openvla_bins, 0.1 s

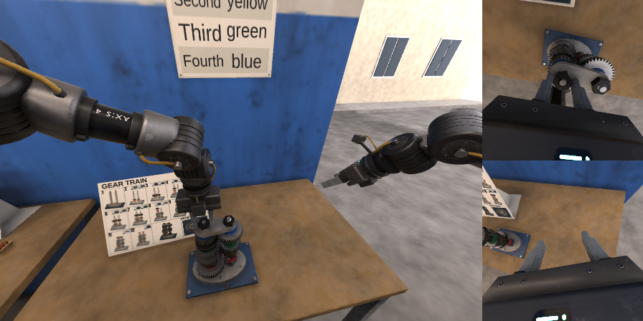R 313 67 550, -37 40 84, 82 -29 50, 70. L -112 187 482, 0 87 49, 99 -8 13, 35. Base. Head -11 30. Camera 1448, 0 -87 -50

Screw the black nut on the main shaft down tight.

128 128 128 128 128 128 163 129 128 128 128 165 150 30 128 128 128 128 128
